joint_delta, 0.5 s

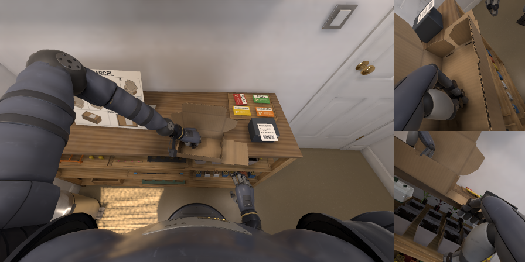R joints -48 21 -21 113 -115 -27 130, 278 -163 795, 60 14 -79, 80 -5 60, 71, tips 15 4 124, 21 90 125, 4 90 125, -12 90 122, -28 92 108. L joints 96 14 -146 99 -24 -6 111, 453 20 837, 9 1 -100, -17 99 0, 0, tips 13 -49 121, 21 -47 124, 5 -52 125, -13 -51 122, -28 -53 109. Torso joints 768. Base. Head 0 56. Camera 118 0 1468, 56 0 -83, 0 -100 0

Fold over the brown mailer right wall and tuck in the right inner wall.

R610543385308385339667522t500487500i500510500m500512500r500513500l500509496 L489499498491497501497500t508469480i498519489m500511494r500500500l500499500 T499 B500500500
